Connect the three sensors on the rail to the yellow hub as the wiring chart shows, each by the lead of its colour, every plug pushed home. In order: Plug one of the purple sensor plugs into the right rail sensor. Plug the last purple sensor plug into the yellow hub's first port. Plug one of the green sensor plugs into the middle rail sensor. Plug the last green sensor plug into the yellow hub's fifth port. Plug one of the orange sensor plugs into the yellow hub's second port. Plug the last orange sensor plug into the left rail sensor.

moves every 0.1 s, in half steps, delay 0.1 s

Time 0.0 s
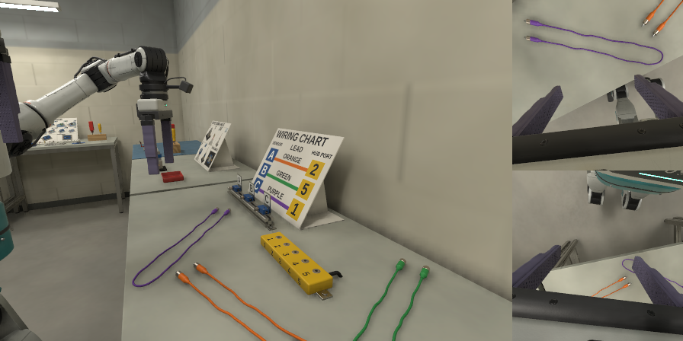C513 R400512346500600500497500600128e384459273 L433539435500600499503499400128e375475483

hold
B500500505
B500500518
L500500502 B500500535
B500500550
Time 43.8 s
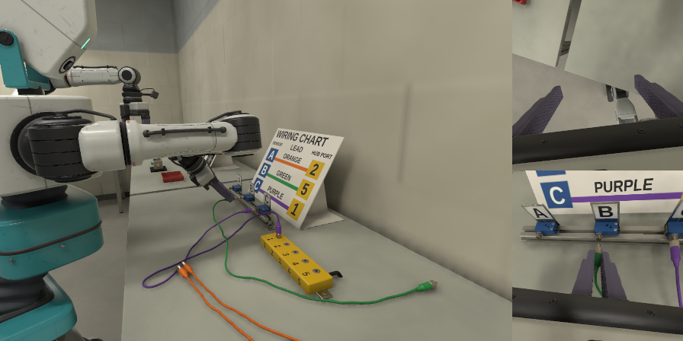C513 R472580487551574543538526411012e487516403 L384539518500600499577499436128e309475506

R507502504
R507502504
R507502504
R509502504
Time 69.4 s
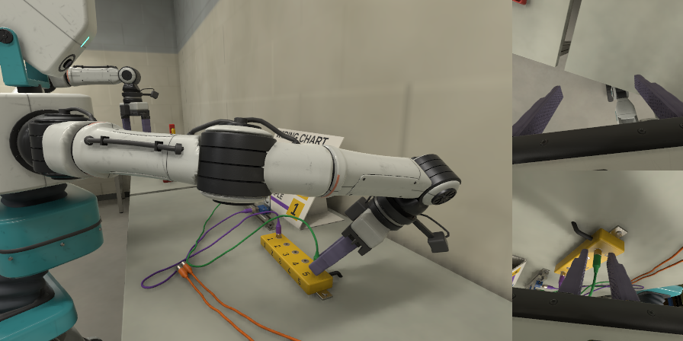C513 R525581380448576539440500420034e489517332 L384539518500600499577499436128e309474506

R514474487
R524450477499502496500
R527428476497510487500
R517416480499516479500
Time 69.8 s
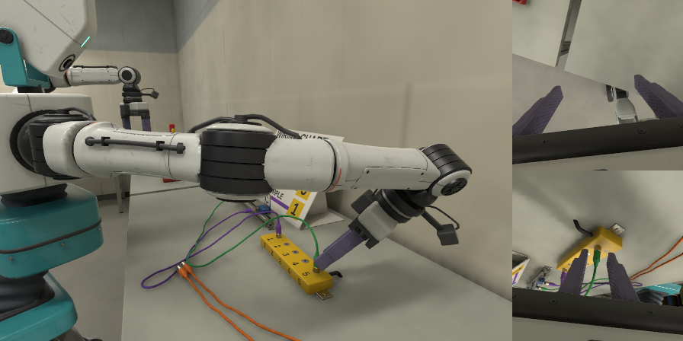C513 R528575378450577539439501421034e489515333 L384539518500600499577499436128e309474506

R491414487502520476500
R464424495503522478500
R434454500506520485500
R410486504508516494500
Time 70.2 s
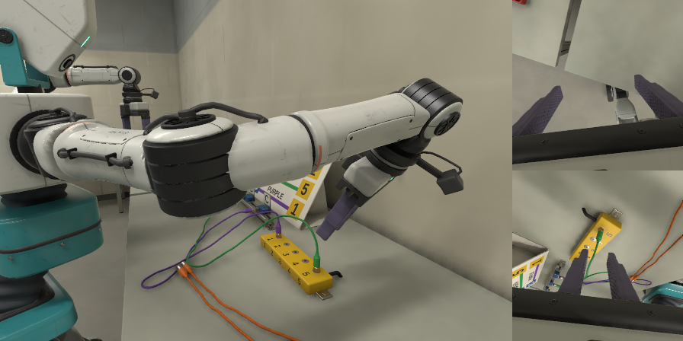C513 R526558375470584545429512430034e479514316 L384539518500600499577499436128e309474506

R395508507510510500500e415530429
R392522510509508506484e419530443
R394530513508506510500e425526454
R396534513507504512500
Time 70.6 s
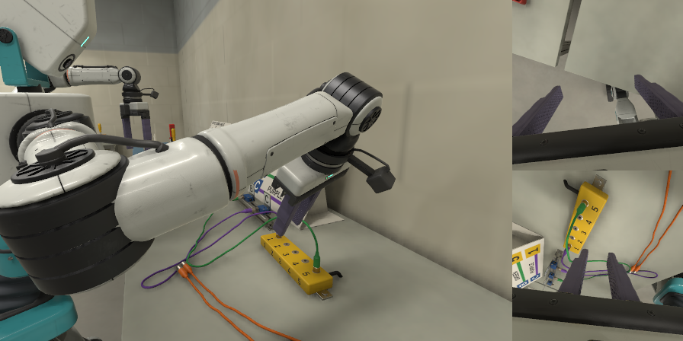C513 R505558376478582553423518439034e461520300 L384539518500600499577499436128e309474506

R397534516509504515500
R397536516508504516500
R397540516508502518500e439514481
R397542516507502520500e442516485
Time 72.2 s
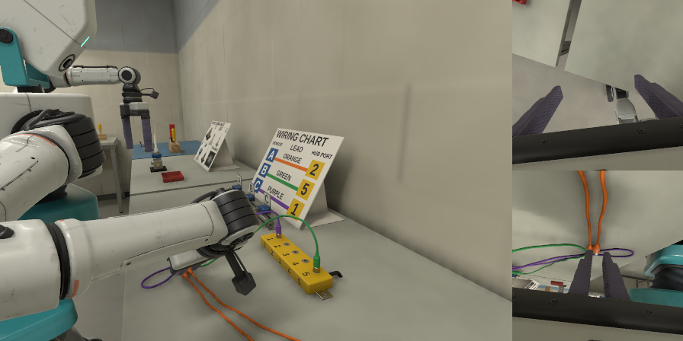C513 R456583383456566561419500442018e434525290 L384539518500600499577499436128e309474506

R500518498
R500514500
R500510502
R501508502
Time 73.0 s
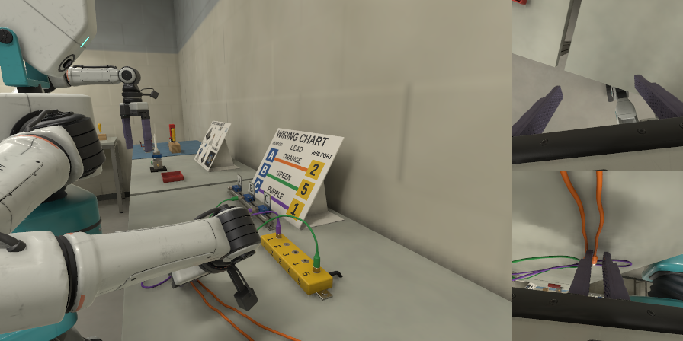C513 R456588382456566561419500441018e435527290 L384539518500600499577499436128e309474506

hold
R498502501
R497502505
R498502510
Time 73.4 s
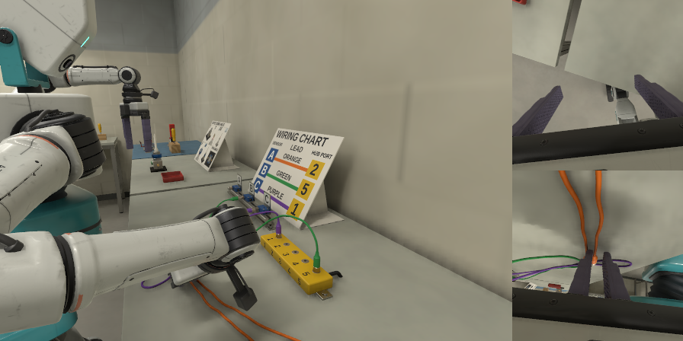C513 R456588383456566561419500441018e434527290 L384539518500600499577499436128e309474506

R500502515
R498502518
R493502519
R489502518
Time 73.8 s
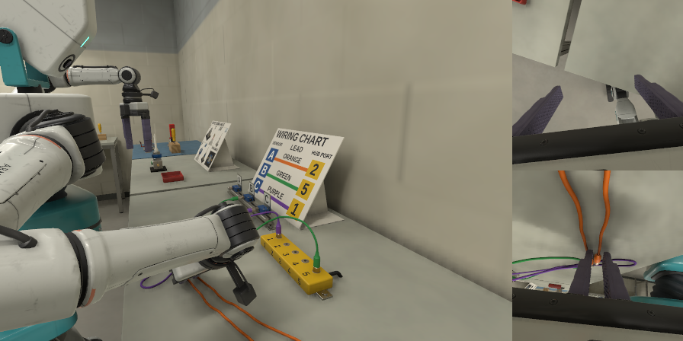C513 R456588386456566561419500441018e437526290 L384539518500600499577499436128e309474506

R487502517e507506504
R487502517
R488504516
R489504510
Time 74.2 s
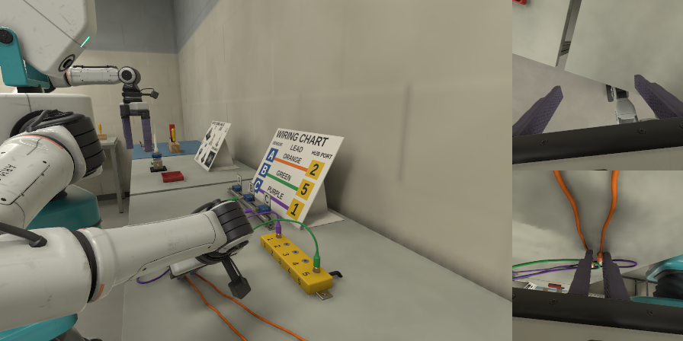C513 R453588389456566561419500441018e438527291 L384539518500600499577499436128e309474506

hold
R495504503500500502482
hold
hold
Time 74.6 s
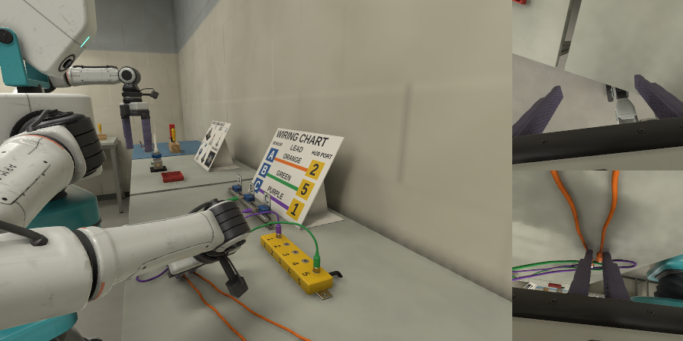C513 R453588390456566561419500442017e438527291 L384539518500600499577499436128e309474506

hold
hold
hold
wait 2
R500500498
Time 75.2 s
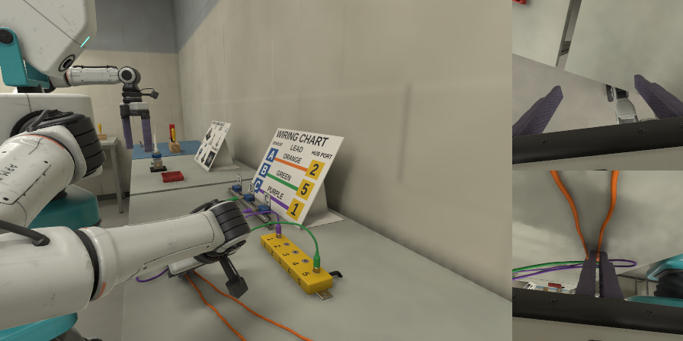C513 R452588390456566561419500441007e438527291 L384539518500600499577499436128e309474506

R502498492
R504496483
R508496475
R512500470
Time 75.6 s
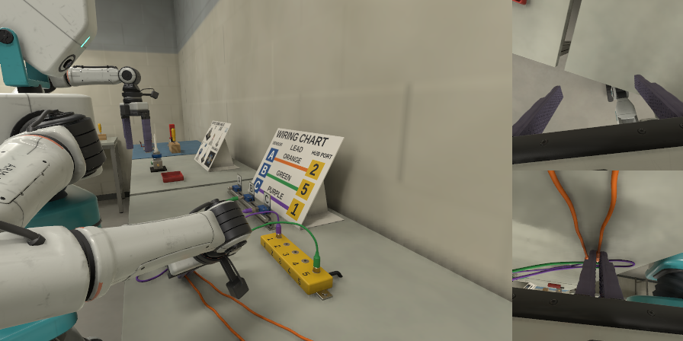C513 R453588388456566561419500441007e437526290 L384539518500600499577499436128e309474506

R513502466e480506497
R509502471
R507502481
R503502488
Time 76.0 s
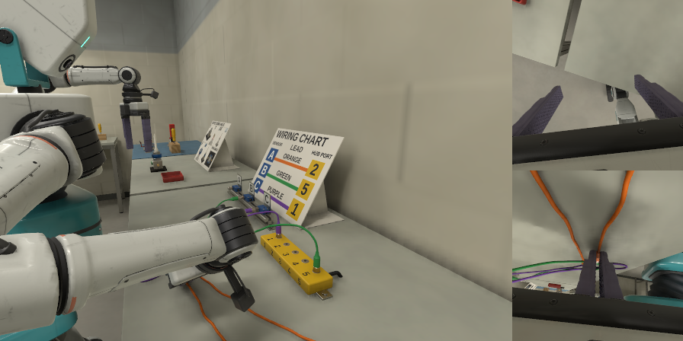C513 R455588382456566561419500441007e433527290 L384539518500600499577499436128e309474506

R501502494500498500519
hold
hold
hold
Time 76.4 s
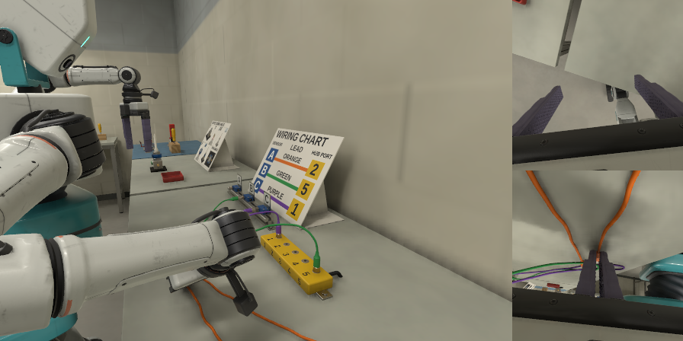C513 R456588380455566561420500441008e433527290 L384539518500600499577499436128e309474506

hold
hold
hold
hold
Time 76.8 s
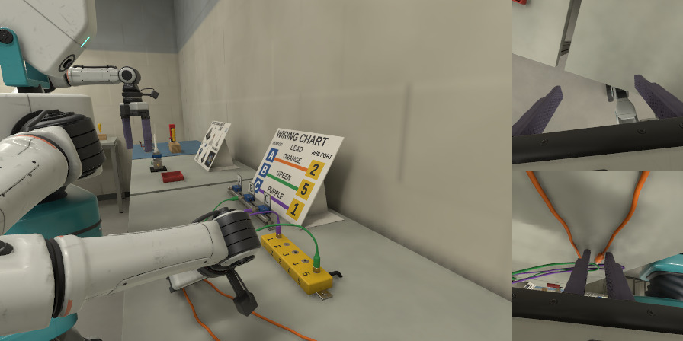C513 R456588380455566561420500441026e433527290 L384539518500600499577499436128e309474506

hold
R500500500500500500512
hold
hold
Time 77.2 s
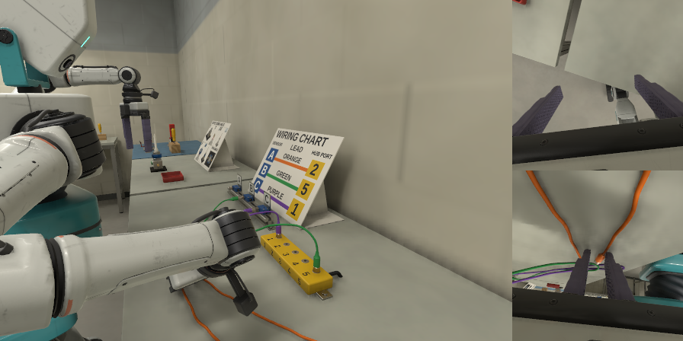C513 R456588380455566560420500441026e433527290 L384539518500600499577499436128e309474506

hold
hold
hold
R500500502500504500500
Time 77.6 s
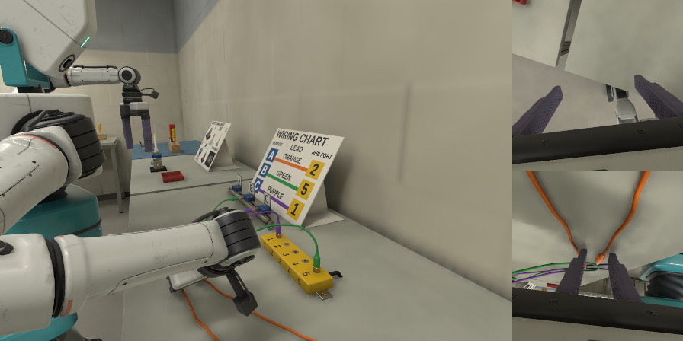C513 R456588380455566560420500441038e433527290 L384539518500600499577499436128e309474506

R494500500500512500500e479482495
R489502503500516500500e473468491
R483502512500518498500e477458494
R483502520500516500500e485462494
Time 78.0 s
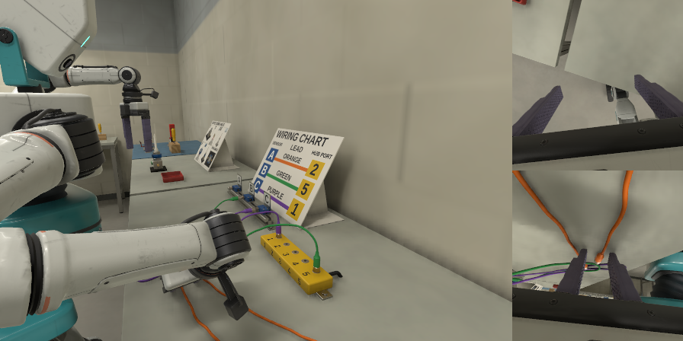C513 R454589380460566564415500447038e429523289 L384539518500600499577499436128e309474506

R485502519500510500500e495472497
R490500514500504500500e502482499
R494500509500502500500
hold
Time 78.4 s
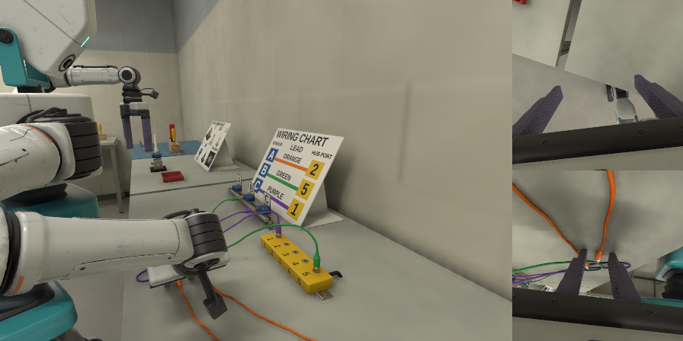C513 R451589384465566566411500454038e428517288 L384539518500600499577499436128e309474506

hold
hold
hold
hold
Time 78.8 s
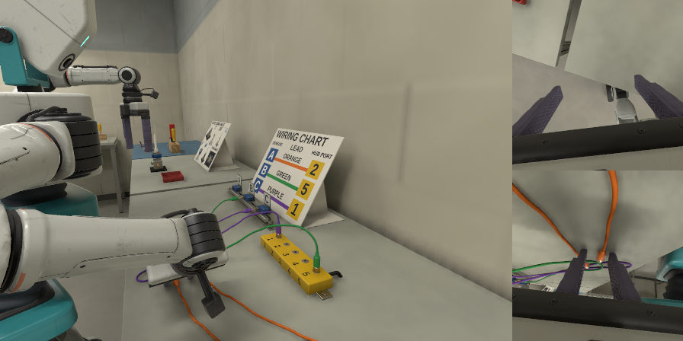C513 R451589385466566567411500454038e428516288 L384539518500600499577499436128e309474506

hold
hold
hold
hold
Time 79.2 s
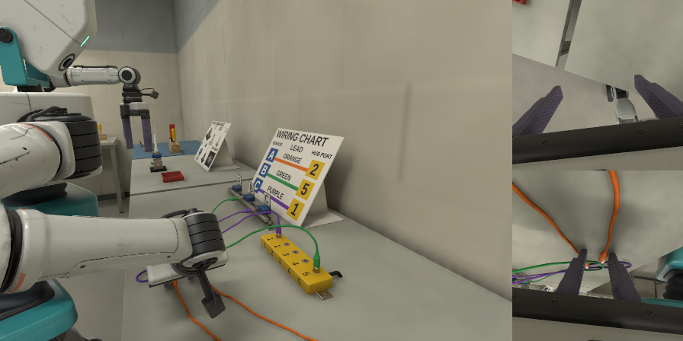C513 R451589385466566567411500454038e428516288 L384539518500600499577499436128e309474506

hold
R492500500500504500500
R486500499500508500462e480482497
R488500499500506500500e485484500
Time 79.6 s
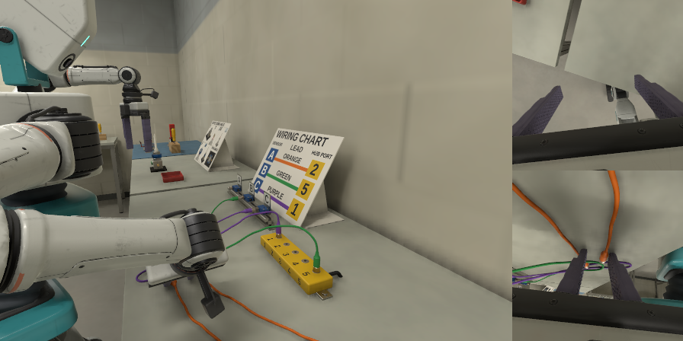C513 R450589385466566567411500455038e427516288 L384539518500600499577499436128e309474506

Re496490499
hold
hold
hold
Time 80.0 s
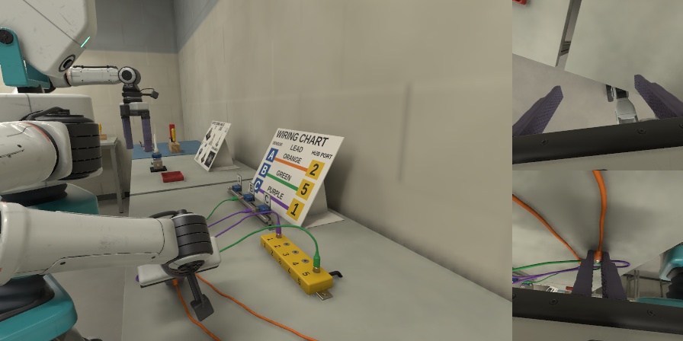C513 R449589384468566568409500458013e425513288 L384539518500600499577499436128e309474506

hold
hold
hold
R503480495500496500500e502486500
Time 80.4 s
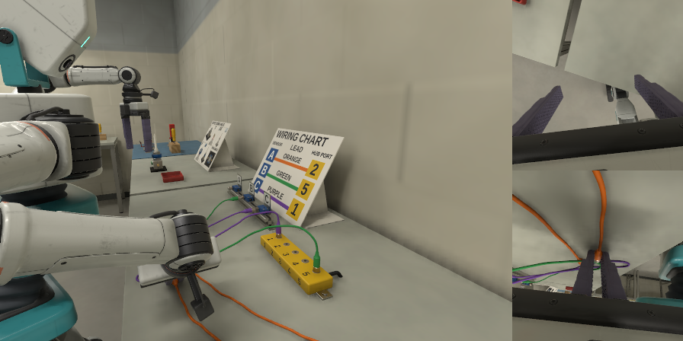C513 R449589384468566568409500457012e425513288 L384539518500600499577499436128e309474506

R506462491500490500500e512468501
R506458493500478500500
R504462499500468500500
R506464508500466500500
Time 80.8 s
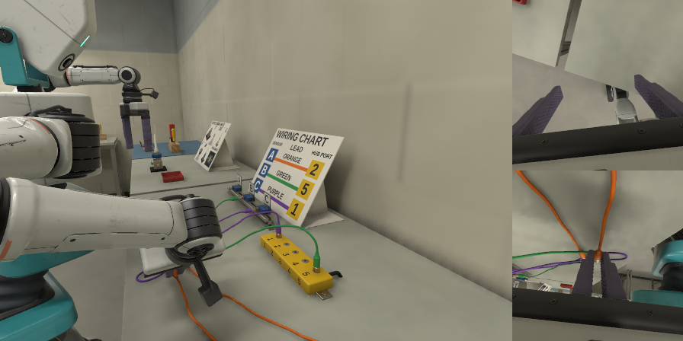C513 R450583383463566565413500450012e429509288 L384539518500600499577499436128e309474506

R505464512500464500500
R506462516498464500500e577512521
R506460518497466497500e572514524
R507460522492468490500e573510531
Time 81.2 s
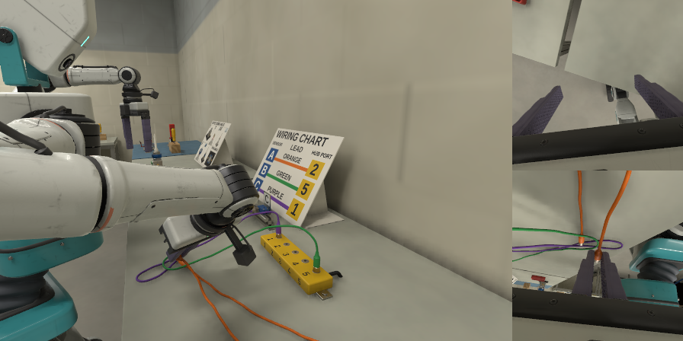C513 R451574385447567552430500428012e444511292 L384539518500600499577499436128e309474506

R508462525491468485500
R511466523490468483500
R517466525490470483500
R519470523490472481500
